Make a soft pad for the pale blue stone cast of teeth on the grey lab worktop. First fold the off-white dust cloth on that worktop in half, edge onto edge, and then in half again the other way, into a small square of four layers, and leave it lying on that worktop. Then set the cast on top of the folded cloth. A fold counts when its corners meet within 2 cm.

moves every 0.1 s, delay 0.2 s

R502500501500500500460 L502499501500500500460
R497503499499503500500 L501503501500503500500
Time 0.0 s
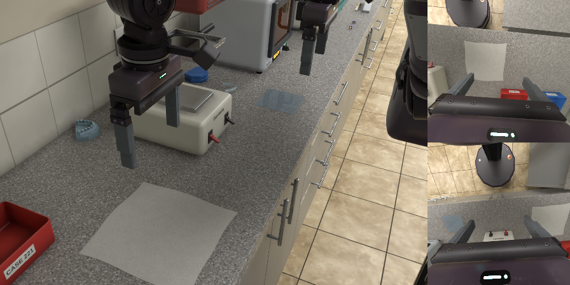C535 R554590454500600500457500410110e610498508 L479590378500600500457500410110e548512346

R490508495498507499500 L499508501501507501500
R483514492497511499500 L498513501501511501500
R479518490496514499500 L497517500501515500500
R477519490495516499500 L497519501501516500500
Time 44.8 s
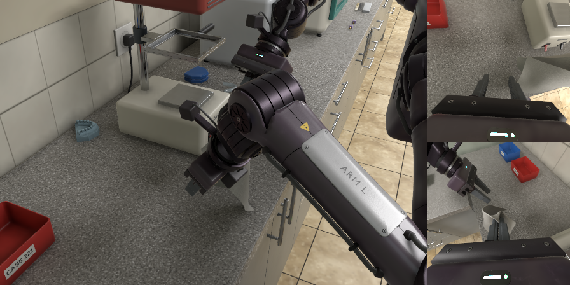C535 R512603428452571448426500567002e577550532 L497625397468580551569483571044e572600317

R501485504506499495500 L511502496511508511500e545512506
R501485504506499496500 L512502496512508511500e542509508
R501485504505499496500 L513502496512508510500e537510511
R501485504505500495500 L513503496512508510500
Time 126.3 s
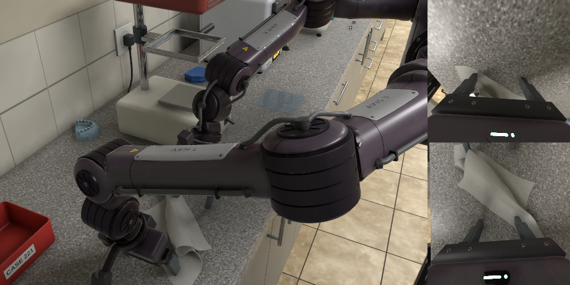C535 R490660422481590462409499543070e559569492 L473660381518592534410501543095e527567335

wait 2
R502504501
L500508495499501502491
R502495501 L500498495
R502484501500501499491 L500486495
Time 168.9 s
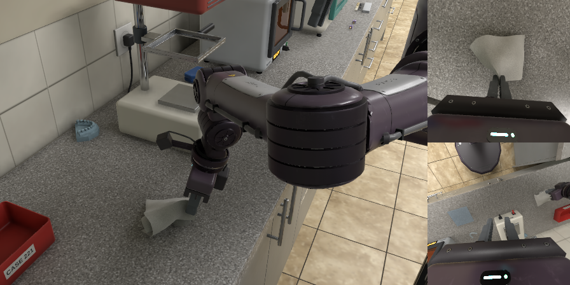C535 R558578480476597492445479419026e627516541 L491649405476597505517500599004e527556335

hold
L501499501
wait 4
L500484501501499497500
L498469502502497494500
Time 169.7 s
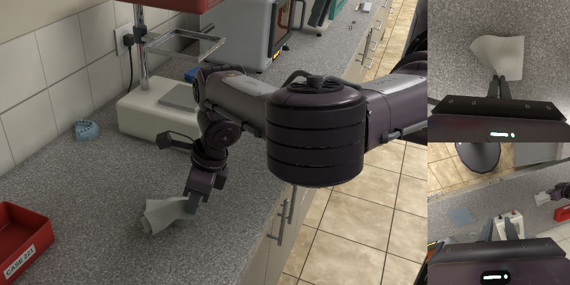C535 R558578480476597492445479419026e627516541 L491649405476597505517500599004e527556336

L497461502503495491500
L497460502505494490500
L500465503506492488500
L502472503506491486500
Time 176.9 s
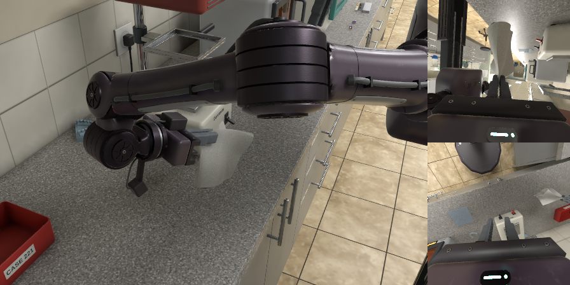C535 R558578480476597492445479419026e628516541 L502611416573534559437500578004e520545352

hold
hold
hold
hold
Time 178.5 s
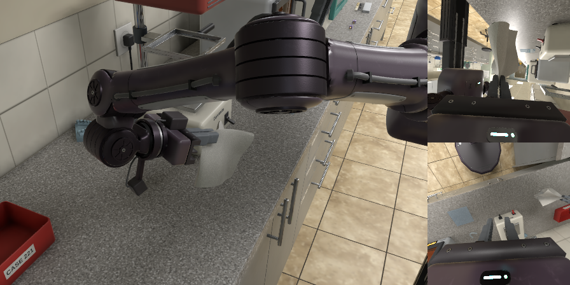C535 R558578480476597492445479419026e628516541 L502611416574533559437500578004e520545351

hold
hold
hold
L501500501497502504500
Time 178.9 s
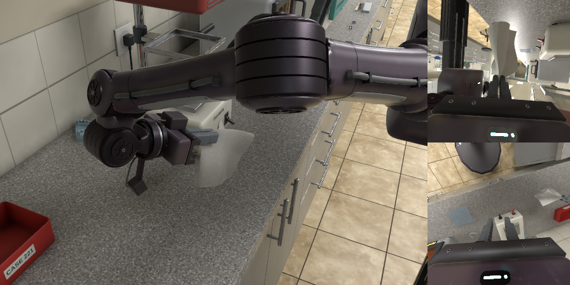C535 R558578480476597492445479419026e628516541 L502611416574533559437500578004e520545351

L500501502495504508500
L499501503493506511500
L498501503492506513500
L497501502491506514500
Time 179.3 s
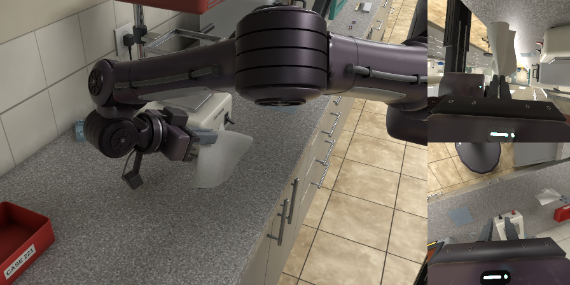C535 R558578480476597492445479419026e628516541 L501612416572545553442499581004e520542354

L498502502491507514500
L498502502492507514500
L497502502492507514500
L496502502492508514500
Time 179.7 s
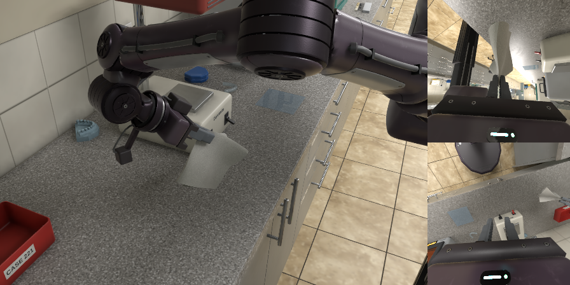C535 R558578480476597492445479419026e628516541 L500613417565565539450498587004e521536356

L496501503493509513500
L496502504494510512500
L495503505495512511500
L494504505497514509500
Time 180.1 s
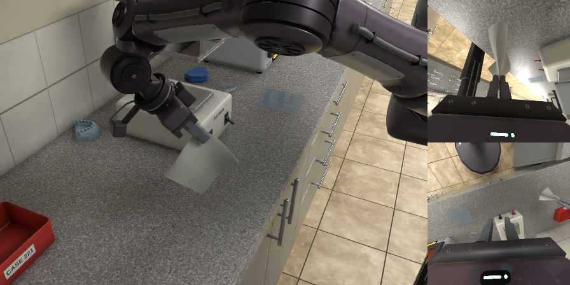C535 R558578480476597492445479419026e627516541 L497614418555580523463499593004e522530362

L493505505498515508500
L492505505499516507500
L492504506499516506500
L493505505499516506500
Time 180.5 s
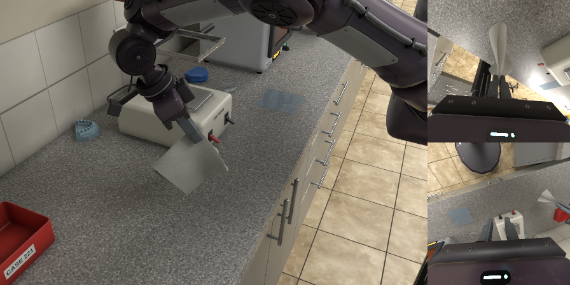C535 R558578480476597492445479419026e627516541 L493616421548587508485499599004e521526373

L493505505499516506500
L495503504500512504500
L497502503500508503500
L498501501500505502500
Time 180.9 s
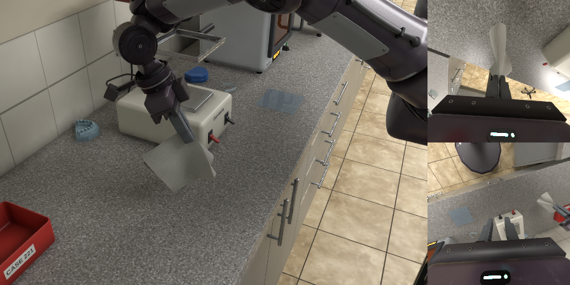C535 R558578481476597492445479419026e628516541 L490618423542591497507500600004e521526382

hold
L502499499
hold
hold
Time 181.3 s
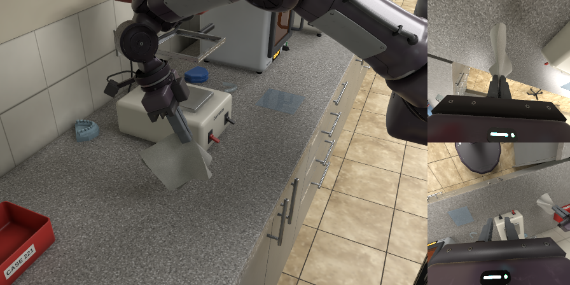C535 R558578481476597492445479419026e628516541 L489619423540592495511500599004e521526383

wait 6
L499499499500495499500
L496499498500490499500
L494499497501486498500
L493498496501483498500
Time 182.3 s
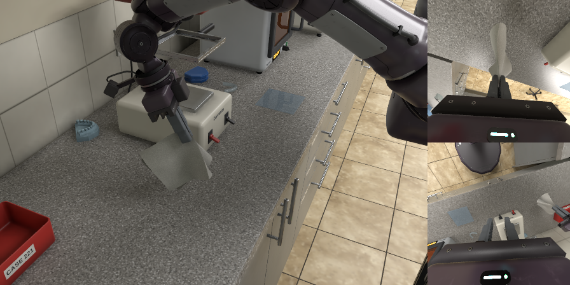C535 R558578481476597492445479420026e628516541 L488618423541591497506500600004e520527382

L492498496501482498500
L492498497501483497500
L493499497501483497500
L493499498501482498500
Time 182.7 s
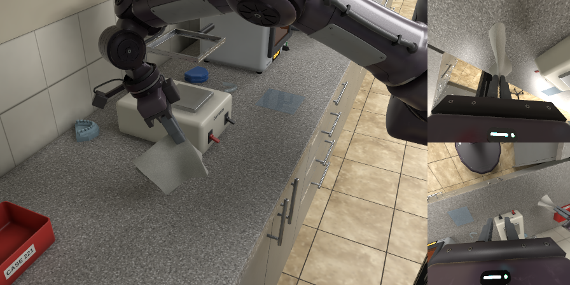C535 R558578480476597492445479419026e628516541 L484618422543590509481499598004e518531376

L492498498501482498500
L491498497501482497500
L490499497502483497500
L488500498503483497500
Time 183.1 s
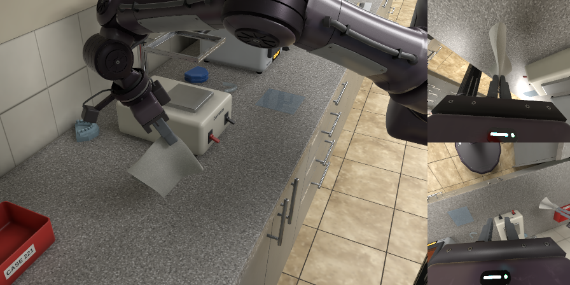C535 R558578480476597492445479419026e628516541 L480617421543588522455499589004e517536369

L487501498503483496500
L485500498504483496500
L483501499505483496500
L481502499505483495500
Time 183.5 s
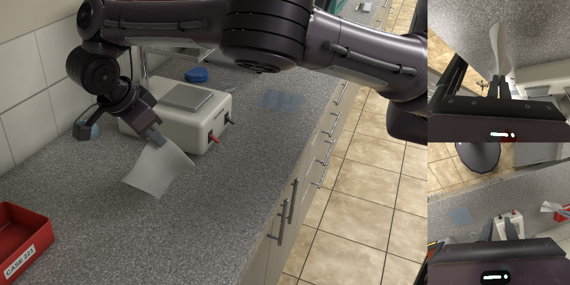C535 R558578480476597492445479419026e628516541 L474618420540584537434499575004e516541363

L480502498506484495500
L481502499506485496500
L485502499504487497500
L491501499503491498500
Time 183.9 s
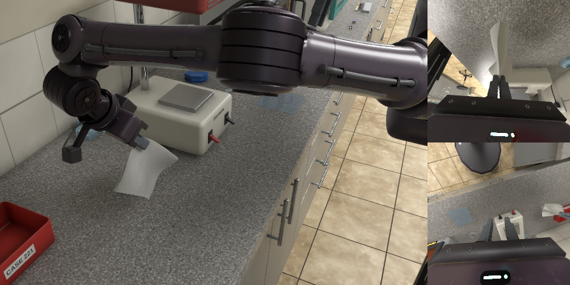C535 R558578480476597492445479419026e628516541 L465619419535577553417499556004e515548360

L496499500502495499500
hold
hold
hold
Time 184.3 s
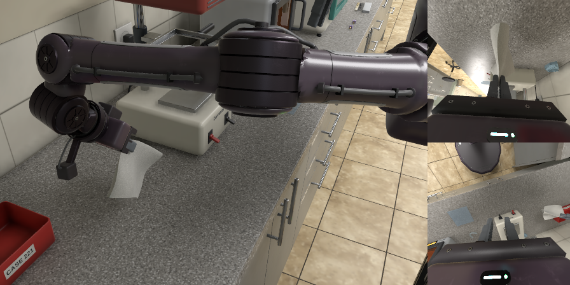C535 R558578480476597492445479419026e628516541 L461620418531574560411500546004e515551359

hold
hold
hold
hold
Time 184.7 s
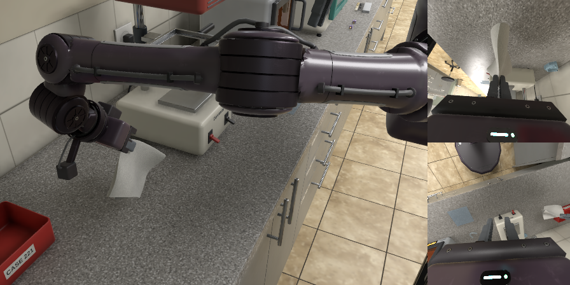C535 R558578480476597492445479419026e628516541 L461620419531574560411500546004e515551359

hold
hold
hold
hold
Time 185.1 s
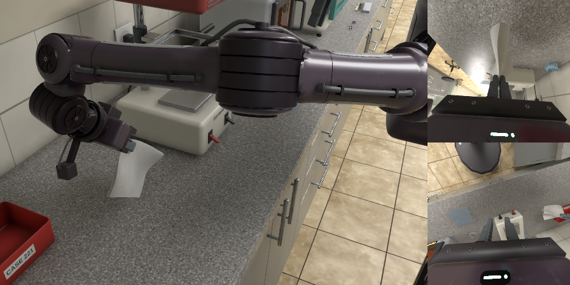C535 R558578480476597492445479419026e628516541 L461620419531574560411500546004e515551359

hold
hold
hold
L511509496
L519518492
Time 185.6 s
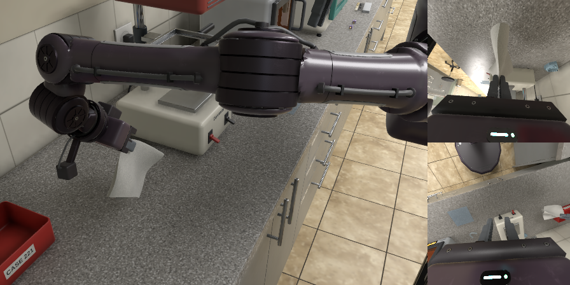C535 R558578480476597492445479419026e628516541 L461620419531574560411500546004e515551359

L523523489500500500500
L525524488500501501500
L524523489502501504500
L522521491503500506500
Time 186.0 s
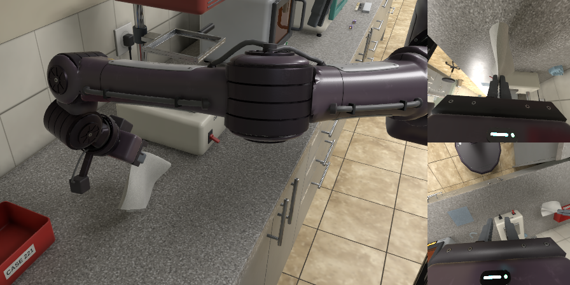C535 R558578480476597492445479419026e628516541 L468628415531574559411500546004e519557347

L521520491504500508500
L520519491505500509500
L519518491505500510500
L519518491506500511500
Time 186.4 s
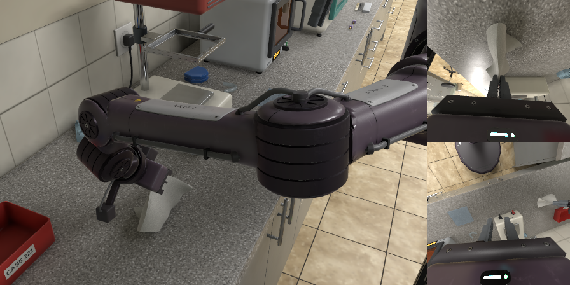C535 R558578480476597492445479419026e628516541 L477638411524574563412489547004e529563333

L519518491506499512500
L519517491506499512500
L517515492505499513500
L515513493505499514500
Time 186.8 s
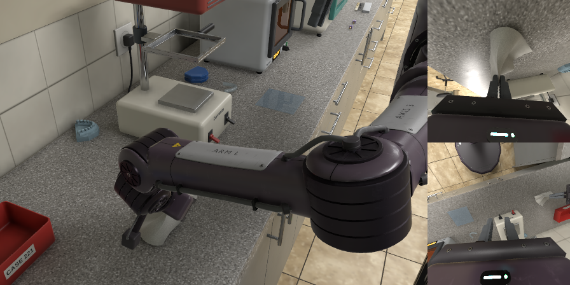C535 R558578480476597492445479419026e627516541 L485646407511571569416470544004e542566321

L514512493505499515500
L514511494505498516500
L514510494505497517500
L514510494505497517500
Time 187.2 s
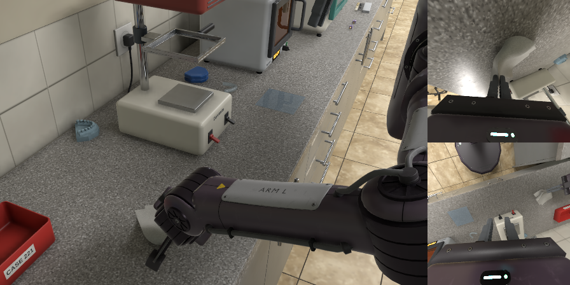C535 R558578480476597492445479419026e627516541 L491653403495567574424450540004e553567315

L511508495504498513500
L508505497502499509500
L504502499501500505500
hold
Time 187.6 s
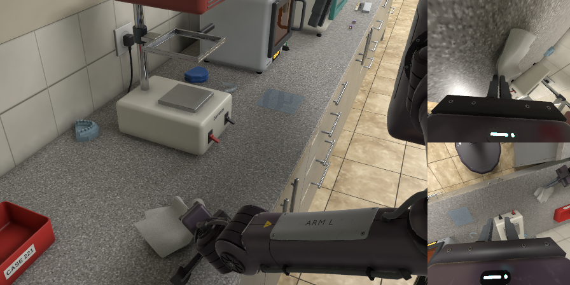C535 R558578480476597492445479419026e627516541 L496657401479559578435432534004e560566312

hold
hold
hold
hold
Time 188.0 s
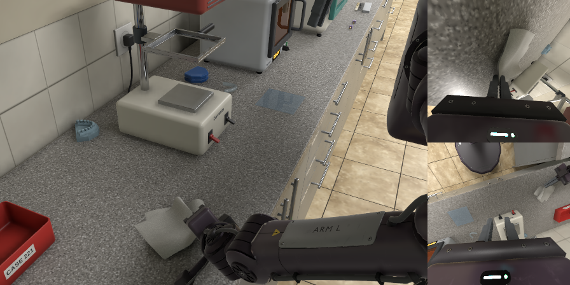C535 R558578480476597492445479419026e627516541 L497657401477558578438430534004e561566312

L501500499
hold
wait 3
R496505494497504499540 L500499499500503501500
R490511487495509497540 L499499498500506501500
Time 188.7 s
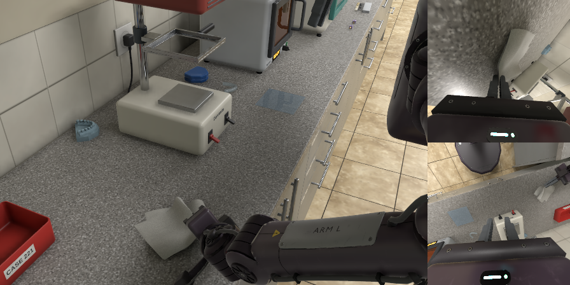C535 R558578480476597492445479419026e627516541 L496657400477558578437430534004e561566312

R485516482494512496540 L497500497499509501500
R482519478492514496540 L497499497499511501500
R482520477491515496530 L497499497499511502500
R482520477492515496500 L498499498499512502500
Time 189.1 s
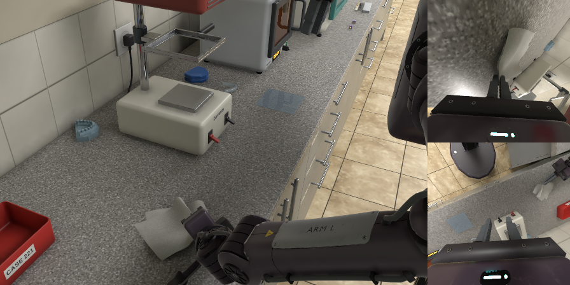C535 R553584474479597487433476430047e616517539 L495657399485558580442429540004e558567313

R483520477492514495500 L498498498499513502500
R482519477491514495500e471508491 L498498497499513502500
R481519478491515496500 L497499496499512502500
R482520478492515496500 L497499497499512502500
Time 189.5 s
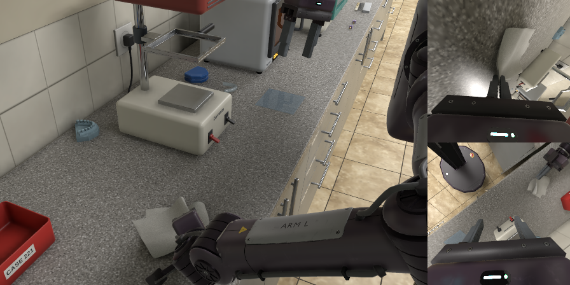C535 R544593463483596480417475450070e603520536 L494657398498559581453428551004e552567315

R483520477492515496500 L498499497499513502500
R482520477491515496500 L498499497499513501500
R481520477491515496500 L498499497499513501500
R481522477492515496500 L498499497499512502500
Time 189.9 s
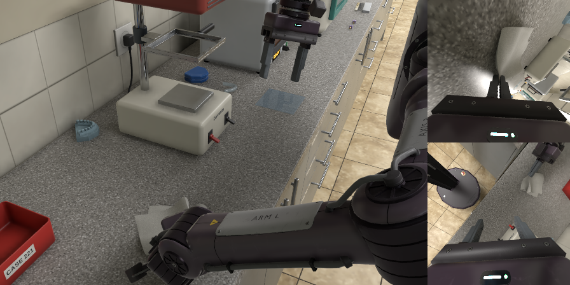C535 R535602453484595472406476474070e591526532 L492657396512560579465428560004e545568319

R480524476492514496500 L498499497499512502500
R479526476492514496500 L498499497499513502500
R477528475491515496500 L498499497499513502500e476497519
R476531475491515496500 L498499497499513502500
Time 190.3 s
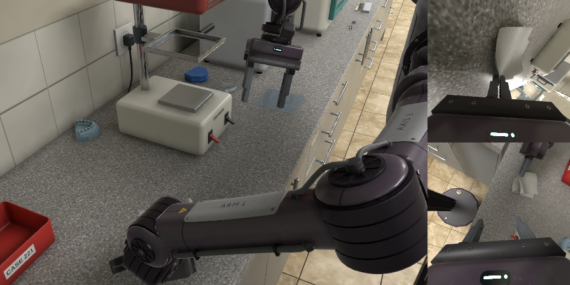C535 R525613442483592464402481499070e579536527 L491657394525561575479428566004e537569325

R475533475492515496500 L497499497499512502500
R474533474492514496500 L498499497498512501500
R474533474492514496500 L499499497499511501500
R476532476492514496500 L499499498499510502500
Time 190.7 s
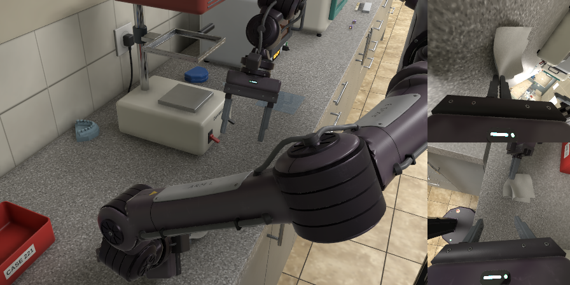C535 R514627431480588457403490523070e569549519 L489657393537563568493428569004e528567333

R481526481494511497500 L500499498499509502500e485500521
R487518487496508498500 L501499499499507501500
R494508494 L502499500
R500502499499501501500
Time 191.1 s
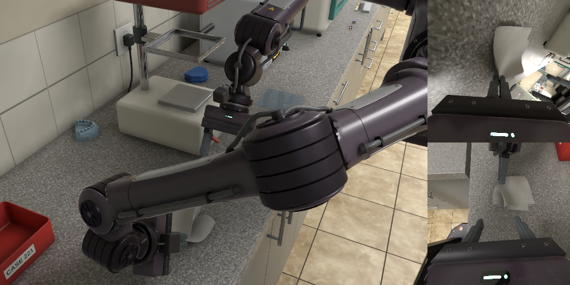C535 R503640421478585452409499541070e564561511 L488657391545564562505429570004e523566341

hold
R502499501
R501499501500500500500
hold
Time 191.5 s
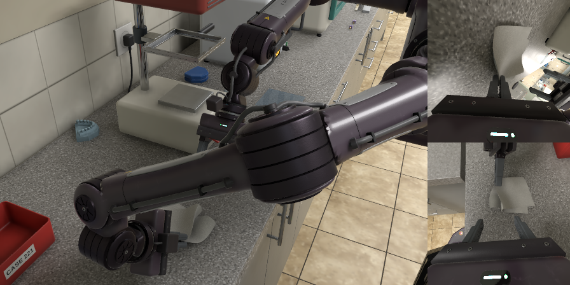C535 R502642420476584451410500543070e563562511 L488657391546565561506429570004e522566341

R502497501500500500540 L501495500499499498500
R503492503 L501487499498496495500
R503489505 L501480499497493493500
R504489505 L501474499496490490500
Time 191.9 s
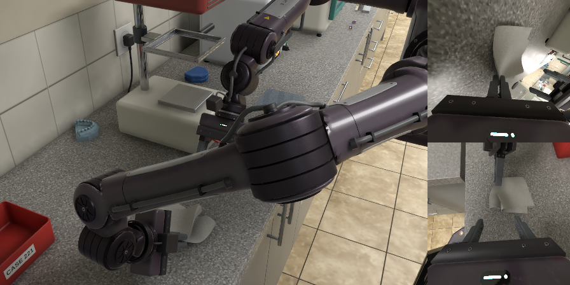C535 R502641420476584451410500543070e564561512 L487655391547564561504430571004e522565341

R504488505 L501472498495489488500
R503488505 L501472499495489488500
R503488505 L501474500495489488500
R503487505501500499500 L502476501495489488500
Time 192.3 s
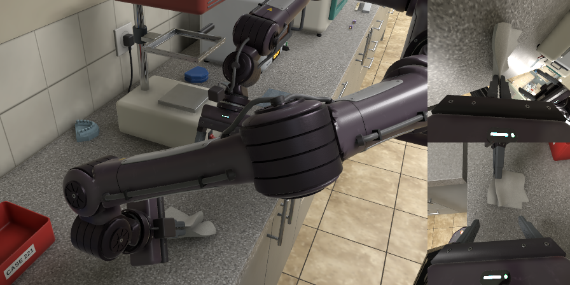C535 R503636422476584451410500543102e565558514 L487645390547561564482436574004e524562339

R503485505 L503478502496489488500e501492500
R504485504 L503481504496489488500e502492500
R503485504 L503482504495489488500e502493499
R501485503 L503483505495489488500e502496498
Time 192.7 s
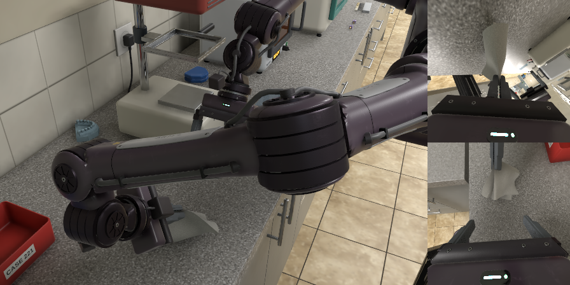C535 R504630424477585452410500543110e566555516 L487635390546557568458446573004e525559337

R500486500 L502483505495489488500e502496498
R498486497 L502484505495489488500
R497486495 L502484505495489488500
R497486495 L503484504495489488500
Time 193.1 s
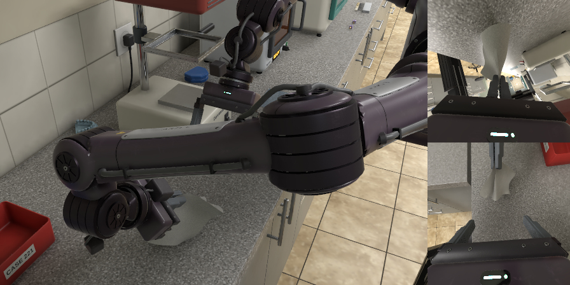C535 R504624424477585452410500543110e567552516 L487628392545554571437462568003e528557334

R498487496 L503486504496489489500
R498489497 L503491504496489488500
R499491496 L504494503495489488500
R498492497 L503495503495489489500
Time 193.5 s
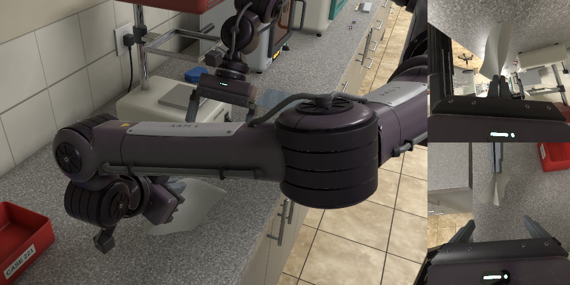C535 R502619422477585452410500543110e566549513 L487622393542551575421479558003e531559330

R498493497 L503496502496490490500
R499493497 L502496502497492492500
R499494497 L502497502498495495500
hold
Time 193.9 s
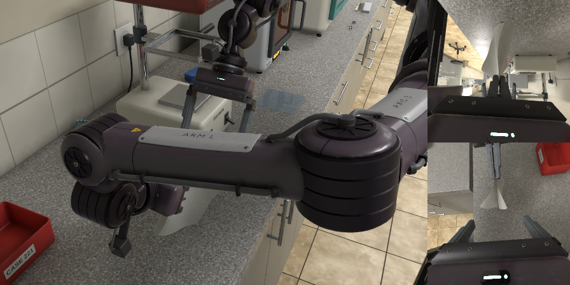C535 R500616420477585452410500543110e565548511 L488620394538550578411496546003e535562327

hold
hold
hold
hold
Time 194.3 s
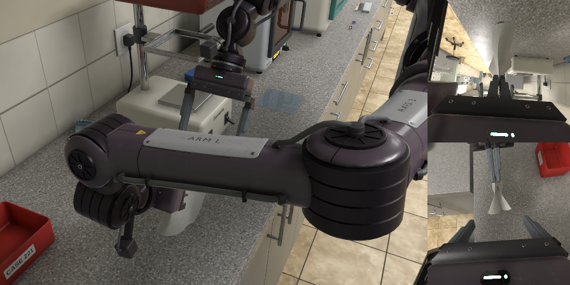C535 R500615420477585452410500543110e565547510 L488620395537550578410500543003e536562326

L503498501
hold
hold
R502499501
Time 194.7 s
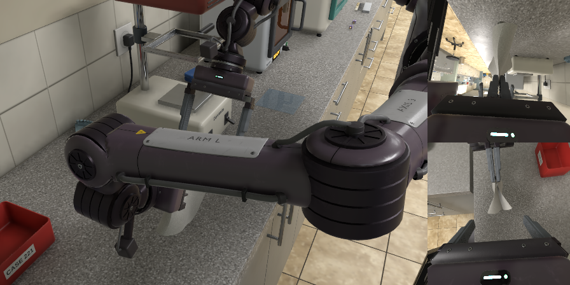C535 R500615420477585452410500543110e565547510 L488620395537550578410500543003e536562326

hold
hold
hold
hold
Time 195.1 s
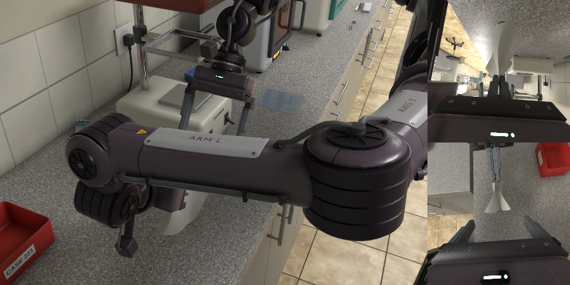C535 R500615420477585452410500543110e565547510 L488620395537550578410500543003e536562326

hold
hold
hold
hold
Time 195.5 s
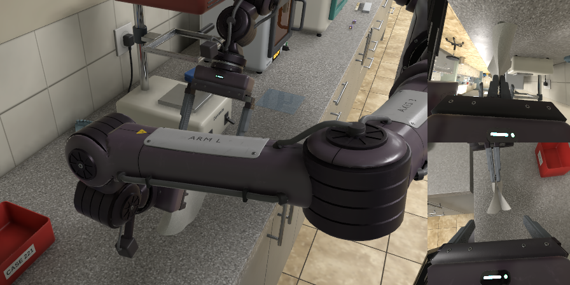C535 R500615420477585452410500543110e565547510 L488620395537550578410500543003e536562326

hold
hold
hold
hold
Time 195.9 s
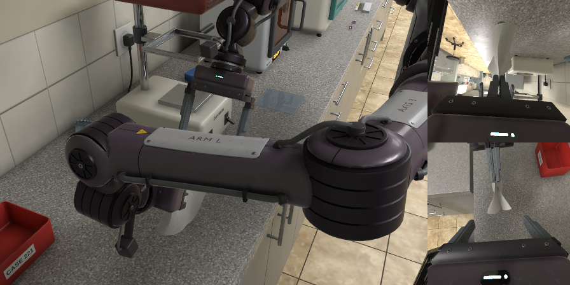C535 R500615420477585452410500543110e565547510 L488620395537550578410500543003e536562326

hold
hold
R499509494
R496519487
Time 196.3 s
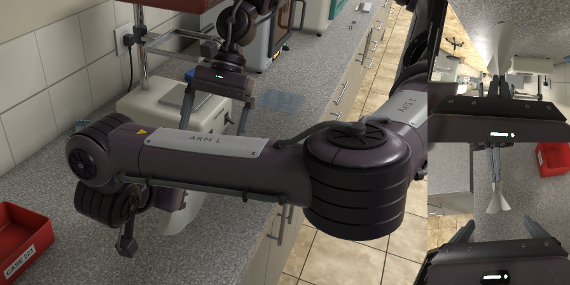C535 R500615420477585452410500543110e565547510 L488620395537550578410500543003e536562326

R494525484501500500500 L502500501
R493526484
R494526484 L502499501
R495525484
